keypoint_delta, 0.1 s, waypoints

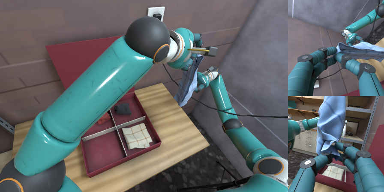R 235 435 449, -78 -14 -61, -58 -22 78, 0, tips 0 -5 146, 12 5 148, -12 3 147. L 165 216 363, 64 44 63, -8 86 -51, 0, tips 0 6 143, 12 -6 145, -12 -5 145. Base. Camera 1447, 6 75 65, 100 -8 0

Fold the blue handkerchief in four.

R514471488483544518485543519t500514493i500488495m500490496 L467533490509502489505497498t500496498i500505498m500504498 B500500500
